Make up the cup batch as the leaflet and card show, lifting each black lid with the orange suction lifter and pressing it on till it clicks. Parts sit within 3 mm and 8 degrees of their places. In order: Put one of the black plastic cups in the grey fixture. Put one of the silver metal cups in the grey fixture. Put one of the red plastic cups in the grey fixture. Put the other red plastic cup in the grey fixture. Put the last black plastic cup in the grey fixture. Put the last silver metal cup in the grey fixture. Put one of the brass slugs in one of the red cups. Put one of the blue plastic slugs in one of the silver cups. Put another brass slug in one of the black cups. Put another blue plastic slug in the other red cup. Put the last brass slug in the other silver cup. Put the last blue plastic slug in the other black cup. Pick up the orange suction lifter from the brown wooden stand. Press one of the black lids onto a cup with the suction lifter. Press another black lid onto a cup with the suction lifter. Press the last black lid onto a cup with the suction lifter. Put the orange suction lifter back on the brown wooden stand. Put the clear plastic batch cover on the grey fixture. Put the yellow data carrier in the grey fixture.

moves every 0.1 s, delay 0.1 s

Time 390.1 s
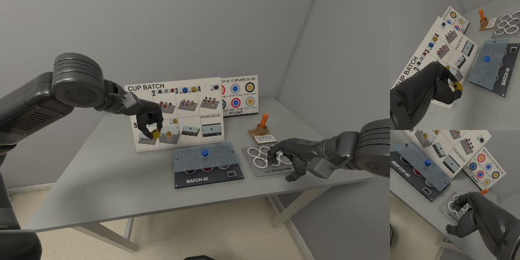C540 R561587306500600500471500596046t515516625i524577626m507577626r490540566l478539560e628537231 L470566328500600501444501417010t515471624i516437626m507455563r489457556l478458551e384543296

L556499487500516500500
L556499489500516500500
L556499489500516499500
L555499489500516499500e539475520
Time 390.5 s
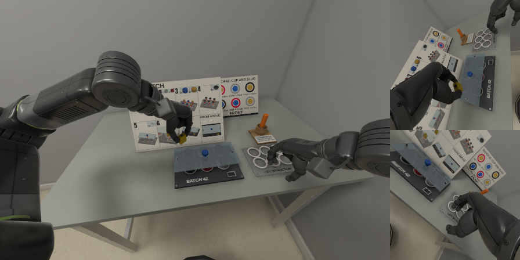C540 R561587306500600500471500596046t515516625i524577626m507577626r490540566l478539560e628537231 L492566323499600500427500432010t515471624i516437626m507455563r489457556l478458551e401540310

L555499489500516499500e541473516
L554502490500516500500
L554510490500517499500
L546523492500516499500
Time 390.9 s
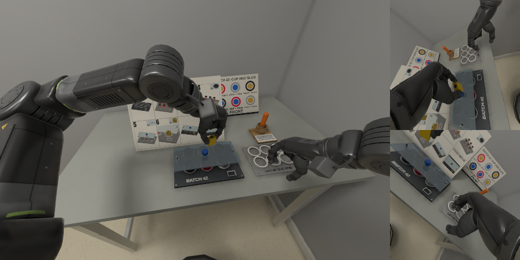C541 R560586306500600500471500596046t515516625i524577626m507577626r490540566l478539560e628536231 L515566318499600500413499451010t515471624i516437626m507455563r489457556l478458551e419533317

L536535494500516499500
L523545496501516499500
L511551498501515499500e505530506
L502550499500514499500e498529503
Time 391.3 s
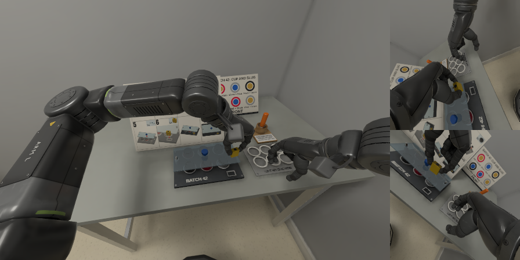C541 R560586306500600500471500596046t515516625i524577626m507577626r490540566l478539560e627536231 L528581316500600500404500472010t515471624i516437626m507455563r489457556l478458551e427543321

L499544500500512499500
L499534500500509500500
L499525500500506500500
L499515499
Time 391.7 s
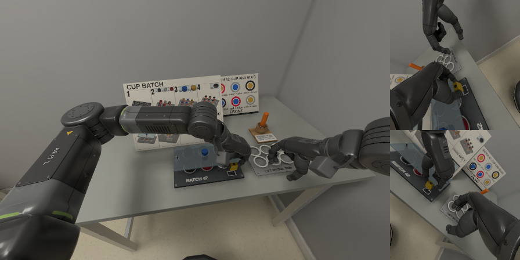C541 R560586305500600500471500596046t515516625i524577626m507577626r490540566l478539560e627536230 L529597316500600500401500487010t515471624i516437626m507455563r489457556l478458551e427552321

L498507499
L499502499
hold
hold
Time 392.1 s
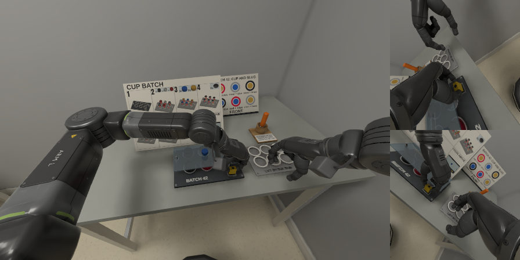C541 R560586305500600500471500596046t515516625i524577626m507577626r490540566l478539560e627536230 L529601316500600500401500488010t515471624i516437626m507455563r489457556l478458551e427553321

Lt502488497
hold
hold
hold
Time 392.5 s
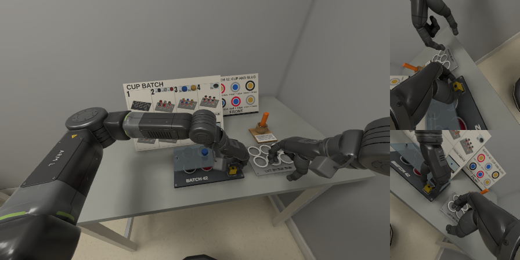C541 R560586305500600500471500596046t515516625i524577626m507577626r490540566l478539560e627536230 L529601316500600500401500488010t516471624i516437626m507455563r489457556l478458551e426553321

L498499500
hold
L498499500
hold
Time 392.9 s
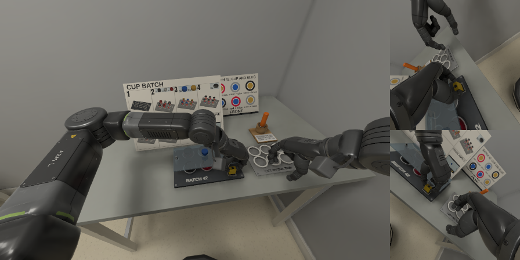C541 R560586305500600500471500596046t515516625i524577626m507577626r490540566l478539560e627536230 L528601316500600500401500488010t516471624i516437626m507455563r489457556l478458551e426553321

hold
L500500499500499500500
hold
L500502499500499500500
L500503500
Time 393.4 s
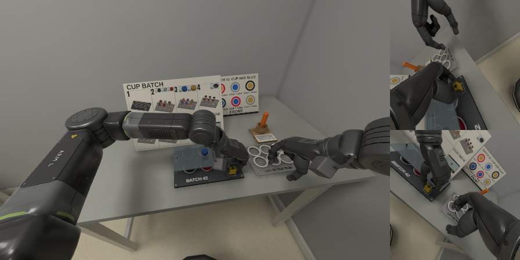C541 R560586305500600500471500596046t515516625i524577626m507577626r490540566l478539560e627536230 L529601316500600500401500487010t516471624i516437626m507455563r489457556l478458551e426554321

L500504499
L499503499
L499502499
hold
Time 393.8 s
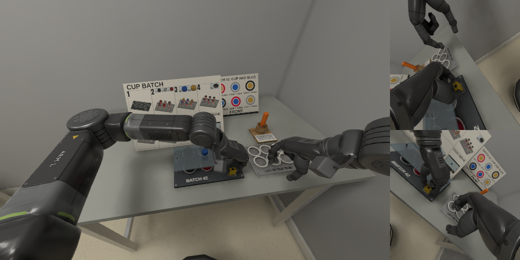C541 R560586306500600500471500596046t515516625i524577626m507577626r490540566l478539560e627536231 L529603316500600500401500487010t516471624i516437626m507455563r489457556l478458551e426555321

hold
hold
L499501499t501483495i502517494r500500501
L499503499t502477492i504523491
L499504500
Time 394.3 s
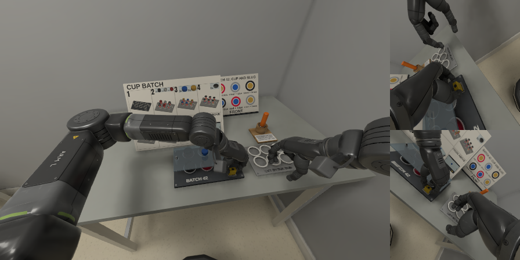C541 R560586306500600500471500596046t515516625i524577626m507577626r490540566l478539560e627536231 L529603316500600500401500487008t516469624i515438625m507455563r490457556l478458551e427555321

L499506500t503477492i504523491r500500499
L499508500
L499510499
L500508500i494522490
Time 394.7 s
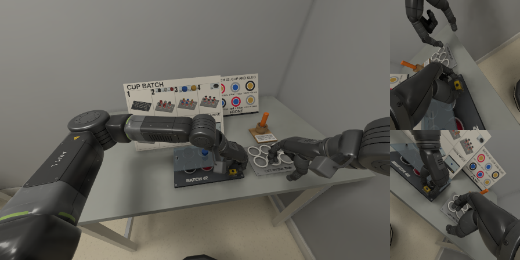C541 R560586306500600500471500596046t515516625i524577626m507577626r490540566l478539560e628536231 L529605316500600500401500487006t517469624i526441625m507455563r490457556l478458551e427556322

Lt506476491
L499501498t508476491i491521490
L499496498t510475491i489521489
L499495498t513477491
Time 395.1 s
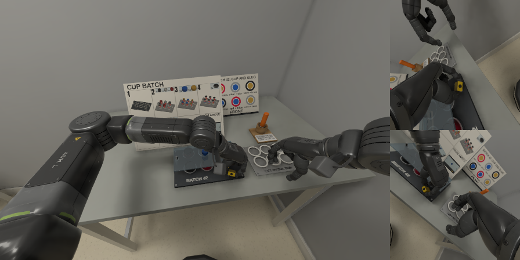C541 R560586306500600500471500596046t515516625i524577626m507577626r490540566l478539560e628536231 L529605316500600500401500487005t510468623i527443625m507455563r490457556l478458551e427556321

L500495502t516476491i495522489
Li498522490
Li501522491
Lt501474491i504520493
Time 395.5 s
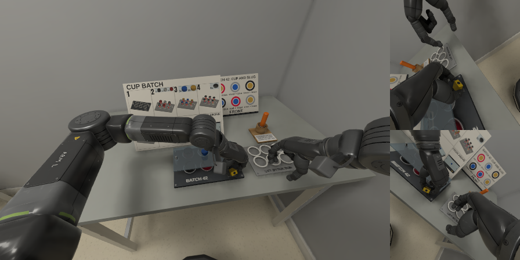C541 R560586305500600500471500596046t515516625i524577626m507577626r490540566l478539560e627536230 L529605316500600500401500487009t525471624i515439625m507455563r490457556l478458551e426556321

Lt496475491i504521492
Lt495477492
L499497500t494480493i503521492
L499494500t495481494
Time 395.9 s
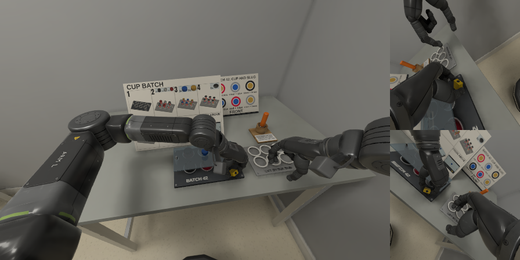C541 R560586305500600500471500596046t515516625i524577626m507577626r490540566l478539560e627536230 L529604316500600500401500487008t524469624i516437626m507455563r490457556l478458551e426556321

L499492500t496482494i503520493
L499491499e500492500
L499491499i503519493
L500492499
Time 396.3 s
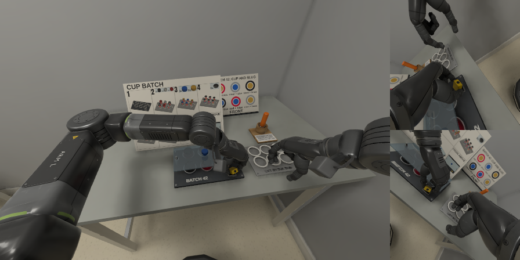C541 R560586306500600500471500596046t515516625i524577626m507577626r490540566l478539560e627536230 L529602316500600500401500487009t519470624i515437626m507455563r490457556l478458551e426553321

L500494499t499482494
L500496499
L499497499t499483495i503519494
hold
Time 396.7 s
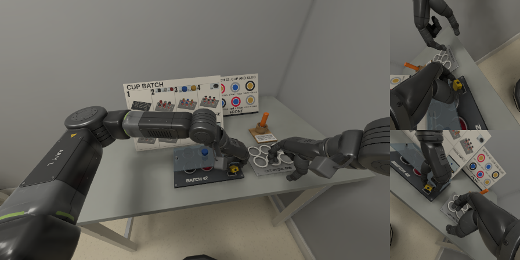C541 R560586306500600500471500596046t515516625i524577626m507577626r490540566l478539560e627536230 L529600316500600500401500487009t518470624i515437626m507455563r490457556l478458551e427552321

hold
hold
L499495500
L499491499t501483495i503517494
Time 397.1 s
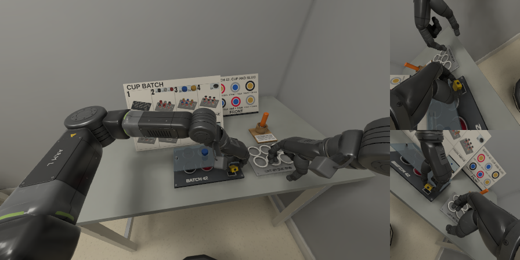C541 R560586306500600500471500596046t515516625i524577626m507577626r490540566l478539560e627536231 L529600316500600500401500487010t516471624i515437626m507455563r490457556l478458551e427552321

L499486499t501484495
L498482499i503516494
L490476501497499498500i502516495
L479473503493497496500
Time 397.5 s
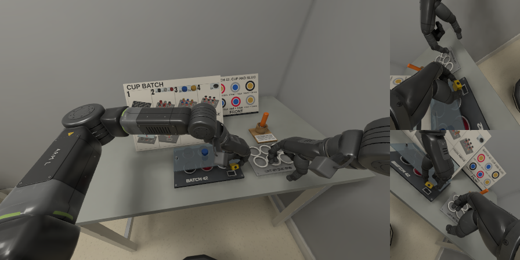C541 R560586306500600500471500596046t515516625i524577626m507577626r490540566l478539560e627536230 L528594316500600500401500487010t516471624i516437626m507455563r490457556l478458551e425549321

L462479505489496493500
L449487507487495492500
L441495509486495492500t501485496e438513470
L441498508485495492500e441512465
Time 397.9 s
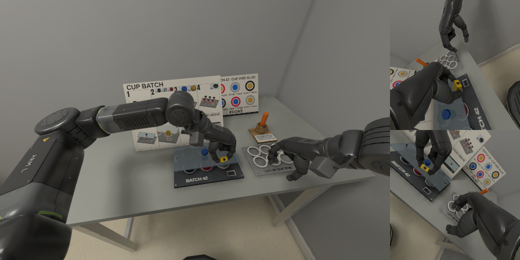C541 R560586306500600500471500596046t515516625i524577626m507577626r490540566l478539560e627536230 L513587318510598485402507480010t516471624i515437626m507455563r490457556l478458551e404553313

L441499508485495491500e446512461
L442501508485495491500
L441501509485495492500
L442502508485495492500
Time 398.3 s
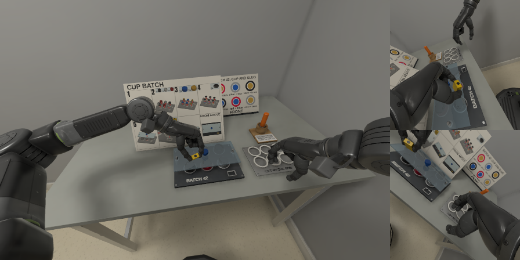C541 R560586306500600500471500596046t515516625i524577626m507577626r490540566l478539560e628536231 L490586321524591466405514471010t516471624i515437626m507455563r490457556l478458551e384557297

L442505508486495492500
L444510507486495492500
L450521506485495492500
L459532505486495492500
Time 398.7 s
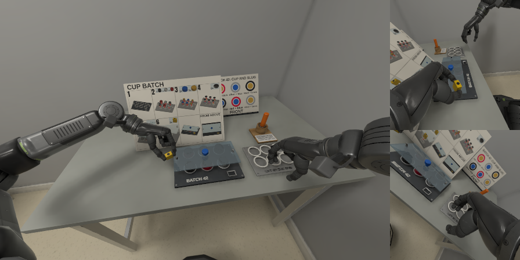C541 R560586306500600500471500596046t515516625i524577626m507577626r490540566l478539560e628536231 L467589324537579452410518461010t516471624i515437626m507455563r490457556l478458551e374558283

L474537503488496493500
L486536502490497495500
L495529501493498497500
L499521500
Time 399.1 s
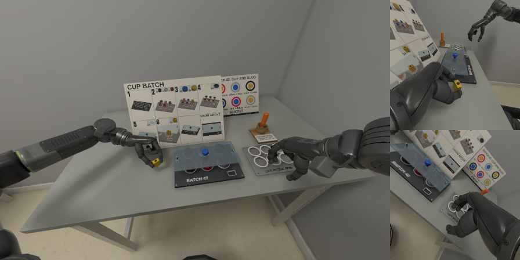C541 R561586306500600500471500596046t515516625i524577626m507577626r490540566l478539560e628536231 L458603326546567442414519453010t516471624i515437626m507455563r490457556l478458551e374561281

L501511499
hold
hold
L500499499
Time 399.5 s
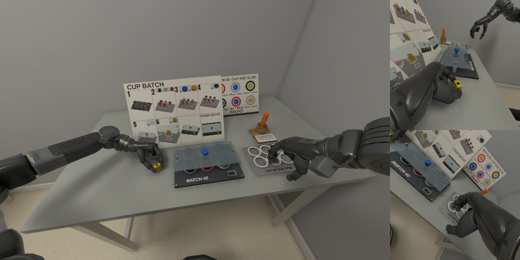C541 R560586306500600500471500596046t515516625i524577626m507577626r490540566l478539560e628536231 L458608326547566441414518452010t516471624i515437626m507455563r490457556l478458551e374562282

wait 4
L502499498
Lt500485496
hold
hold
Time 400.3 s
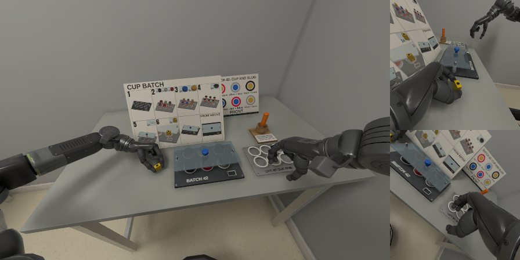C541 R560586306500600500471500596046t515516625i524577626m507577626r490540566l478539560e628536231 L458608326547566441414518452010t514471624i515437626m507455563r490457556l478458551e374562282

L500501500498500501500e502497504
L500502500497500502500t502486496i503514495e502498504
L501502500
L501502499t502487497i502514496
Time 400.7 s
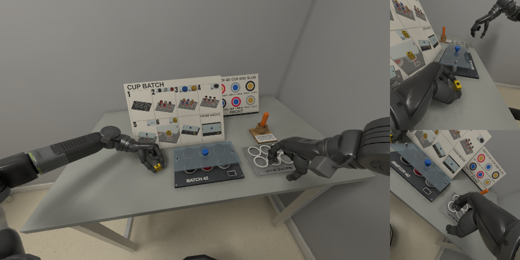C541 R560586306500600500471500596046t515516625i524577626m507577626r490540566l478539560e628536231 L458609326546565439414516452010t514471624i516437626m507455563r490457556l478458551e375562283

L500500499500500500500i501513496
L500500499
hold
hold
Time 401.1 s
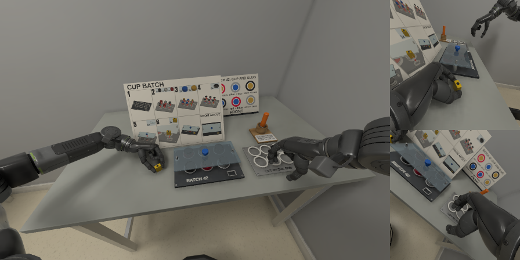C541 R560586306500600500471500596046t515516625i524577626m507577626r490540566l478539560e628536231 L458609326546565439414515452010t515471625i515437626m507455563r490457556l478458551e375562283

Lt500494498i501507498
L500498498t499500500i501500500
Lt500501500i500499500
L500498499t500502500i500499500
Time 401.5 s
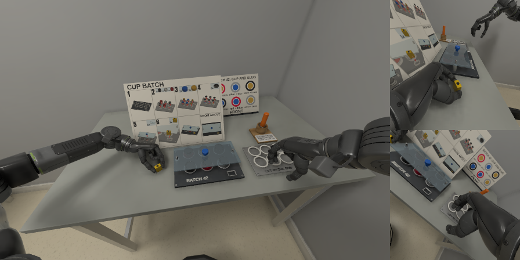C541 R560586306500600500471500596046t515516625i524577626m507577626r490540566l478539560e628536231 L458609326546565439414515452012t515472625i516435626m507455563r490457556l478458551e374562283

Lt500502500i499498500
L501497499t500503500i500498500
L501491499t500508500i500492500m500502503r500502504l500501503
L501485499501500501500t500510500i500489500m500501504r500501503
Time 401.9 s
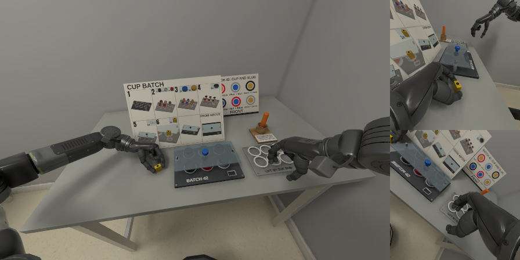C541 R560586306500600500471500596046t515516625i524577626m507577626r490540566l478539560e628536231 L458608326546565439414516452018t515476625i515432626m507455564r490457557l478459551e374562283

L500483499504499504500m500502507r500502507l501502506
L501483498508498507500m500500506r500500504
L501486497512498510500m500500506r500500504l500500503
L502489497514498512500r500500502l500500502
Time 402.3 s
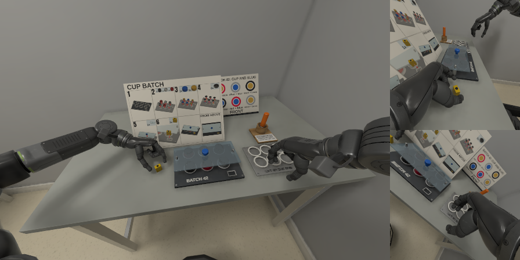C541 R560586306500600500471500596046t515516625i524577626m507577626r490540566l478539560e628536231 L458602326541574447414513451029t515484625i515423626m507457571r490459563l478461557e372558280

L502491497515497513500m499500503r500500502
L502491497515497513500
L502491497515497513500m500500501r500501501l501500501
L502492496515497513500r500501501
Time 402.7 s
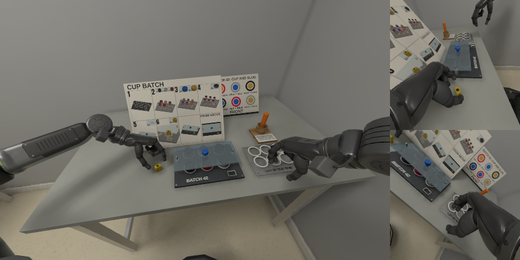C541 R560586306500600500471500596046t515516625i524577626m507577626r490540566l478539560e628536231 L458600326528590465414507450029t515484625i515423626m506457574r490459565l478461559e370555276

L502492496515497513500
L503492497515497513500
L503493497515497513500
L503493497514498512500
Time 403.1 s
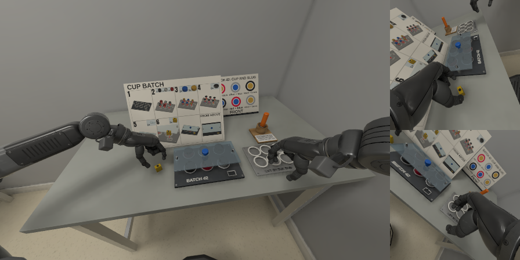C541 R560586306500600500471500596046t515516625i524577626m507577626r490540566l478539560e628536231 L458597325512598486415503448029t515484625i515423626m506457574r490460566l479461559e369554274

L503497497512498510500
L503500497509498508500
L502502498506499505500
L501502498
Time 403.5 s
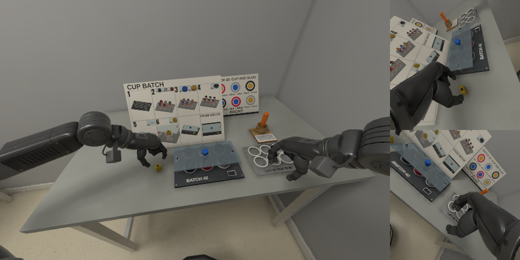C541 R560586306500600500471500596046t515516625i524577626m507577626r490540566l478539560e628536231 L459597325501600500416500446029t515484625i515423626m506457574r490460566l479461559e370554275

hold
hold
hold
L499506499500497500500t500495500i500507500
L499513499500494500500
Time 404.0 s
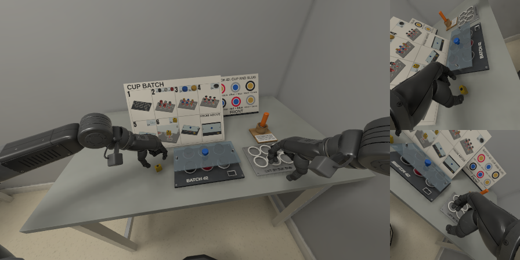C541 R560586306500600500471500596046t515516625i524577626m507577626r490540566l478539560e628536231 L459598325500600500416500445029t515484625i515423626m506457574r490460566l479461559e370554275

L499518498500495500500t500495500i500508499
L499517498500497500500t500495500i500508499
L500513499t500495500
L500508499t500495500i500505500
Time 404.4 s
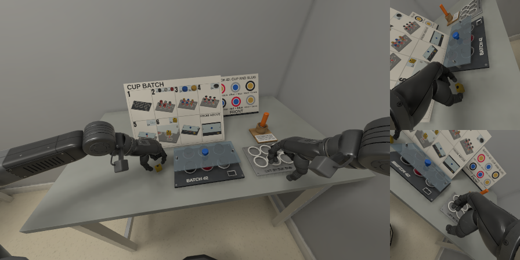C541 R560586306500600500471500596046t515516625i524577626m507577626r490540566l478539560e628536231 L458605325500600500420500440017t515478625i515433625m506457574r490460566l479461559e369555274

L501504499t500495500i500504500
L500501499t500495500i500504500
Lt500497500i500505500
Lt501496499i501504499
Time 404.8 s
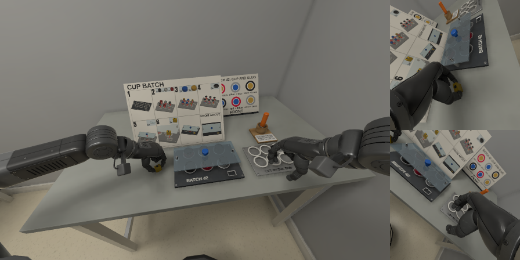C541 R560586306500600500471500596046t515516625i524577626m507577626r490540566l478539560e628536231 L458607325500600500420500440011t515473625i515437626m506457574r490460566l479461559e369555274

Lt501492497i501508497m500500497r500500498l500500498
Lt501488496i502511496r500500497
Lm500500497l501500497
L500498499t501488497m500500497r500500497
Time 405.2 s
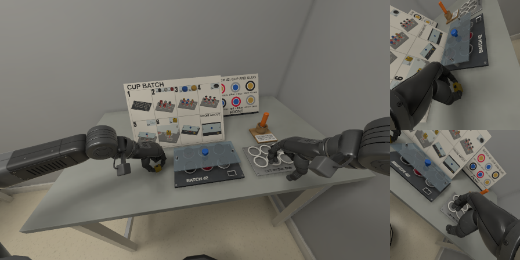C541 R560586306500600500471500596046t515516625i524577626m507577626r490540566l478539560e628536231 L458607325500600500420500440010t515472624i516438625m507457572r490460563l479461557e369555274

L500493499m500500497r500500497l501499498
L501486500500501500500m500500497l500500498
L506477499500503500500m500500497r500500497l500500498
L513470498500505500500
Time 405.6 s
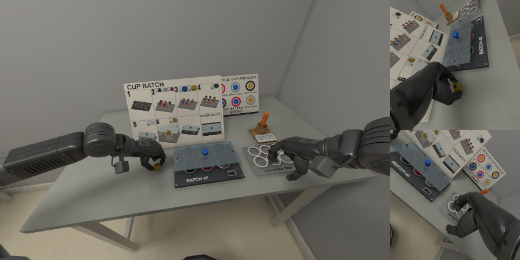C541 R560586306500600500471500596046t515516625i524577626m507577626r490540566l478539560e628536231 L459602325500600500419500442010t515472624i516438625m507456568r490460560l479460554e370554275

L527471496500508500500m500500497r500499497l500499498
L540476495500509500500e521502539
L549485495500510500500m500500497l500499498
L552492495500510500500
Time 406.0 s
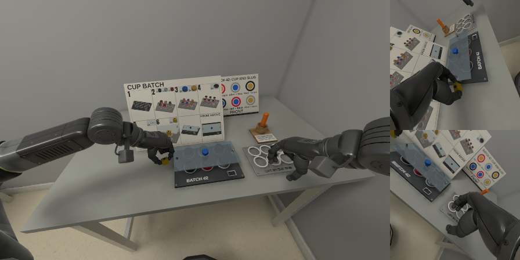C541 R560586306500600500471500596046t515516625i524577626m507577626r490540566l478539560e628536231 L473593323500600500412500452010t515472624i516438625m507456565r490459557l478459552e378556289

L554497493500510500500m500499498r500499499l500499499
L554498493500510500500
L554498493500510500500e546503540
L553499493500510500500r499499499e546501535
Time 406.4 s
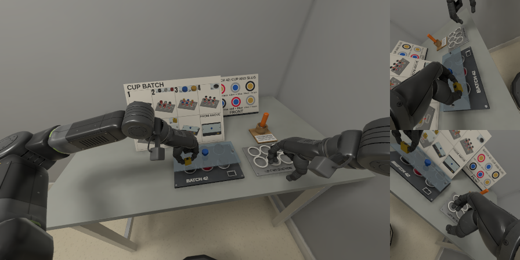C541 R560586306500600500471500596046t515516625i524577626m507577626r490540566l478539560e628536231 L495592321500600499406499465010t515472624i516438625m507455563r490458556l478458551e395558307

L553499492501510499500
L553500492501510499500
L551502493500510499500
L548505494500509500500
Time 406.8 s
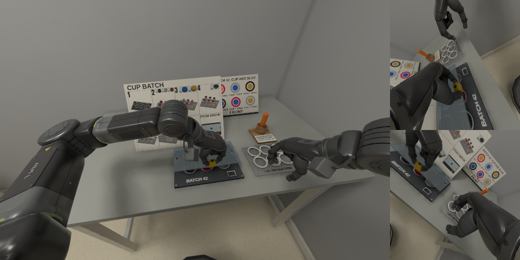C541 R560586306500600500471500596046t515516625i524577626m507577626r490540566l478539560e628536231 L516593318500600500402500479010t515472624i516438625m507455563r489458556l478458551e415559318

L539510495500508500500
L528514496501507499500
L515516497
L505514498500502499500e504506501
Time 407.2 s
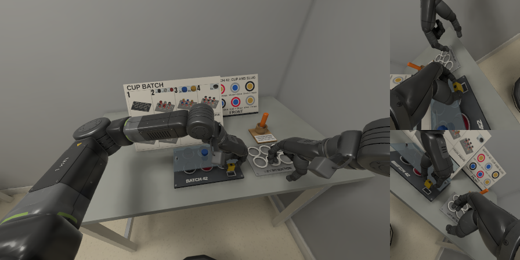C541 R560586306500600500471500596046t515516625i524577626m507577626r490540566l478539560e627536231 L528598316500600500401500488010t515472624i516438625m507455563r489458556l478458551e427563321

L500509499
L499504500
L499500500
hold
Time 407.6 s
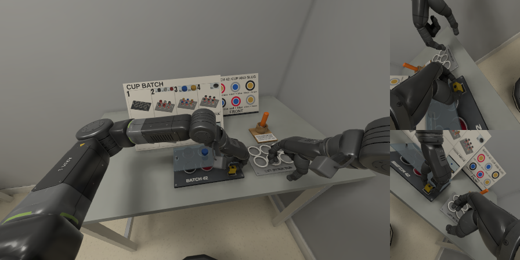C541 R560585305500600500471500596046t515516625i524577626m507577626r490540566l478539560e627536230 L529601316500600499401500488010t515472624i516438625m507455563r489458556l478458551e427563321

hold
hold
hold
L498499500
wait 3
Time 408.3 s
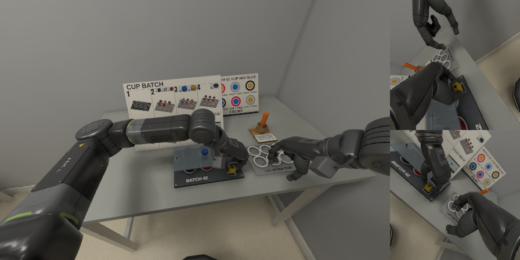C541 R560586305500600500471500596046t515516625i524577626m507577626r490540566l478539560e627536230 L528601316500600499401500488010t515472624i516438625m507455563r489458556l478458551e427563321

L500500498501497500500
L501502498501494500500
L501502498
L500502499
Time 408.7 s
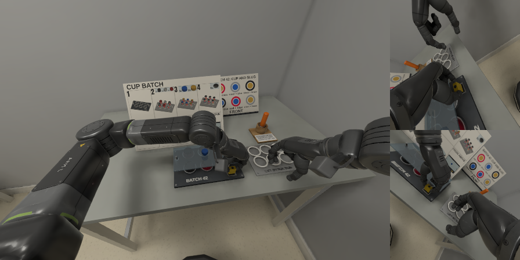C541 R560586305500600500471500596046t515516625i524577626m507577626r490540566l478539560e627536230 L529601316500600500401500483010t515472624i516438625m507455563r489458556l478458551e427563321

hold
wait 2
L499499499
L499500498
hold
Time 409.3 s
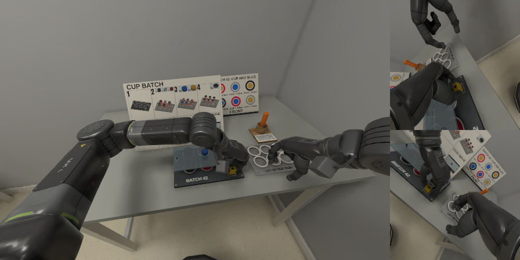C541 R560586305500600500471500596046t515516625i524577626m507577626r490540566l478539560e627536230 L529602316500600500401500483010t515472624i516438625m507455563r489458556l478458551e427564321

L500501499
L500502499
L499502499
L499502499
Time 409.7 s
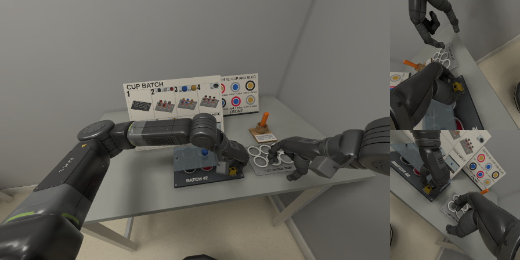C541 R560586305500600500471500596046t515516625i524577626m507577626r490540566l478539560e627536231 L529603316500600500401500483010t515472624i516438625m507455563r489458556l478458551e428564321

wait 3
L499500499
L499499499
hold
hold
L499499498
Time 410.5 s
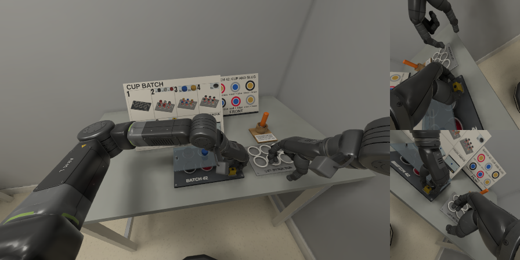C541 R560586305500600500471500596046t515516625i524577626m507577626r490540566l478539560e627536230 L529603316500600500401500483010t515472624i516438625m507455563r489458556l478458551e427564321

hold
L499500499
hold
L499501500
